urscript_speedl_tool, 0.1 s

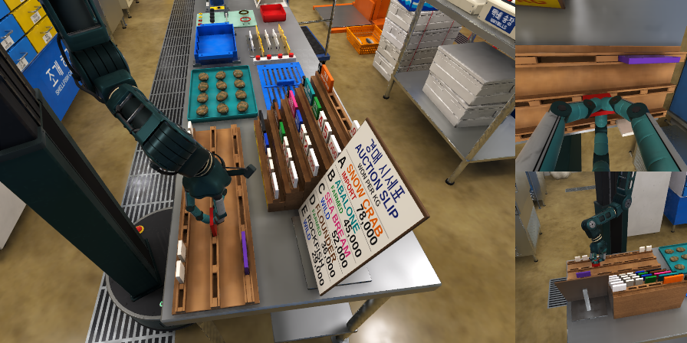R -114 543 342, 3 98 -21, -40 -18 -90, 3, tips 0 -7 150, 6 3 151, -13 8 153. Base. Camera 1411, -2 75 66, 100 3 0

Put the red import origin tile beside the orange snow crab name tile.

speedl(in_tool([0.005, 0.005, -0.021, 0.00, 0.00, 0.00]), a=5)
rq_move(238)
set_thumb([0.000, 0.000, 0.000])
set_index([0.000, 0.000, 0.000])
set_middle([0.000, 0.000, 0.000])
set_base([0.000, 0.000, 0.00])
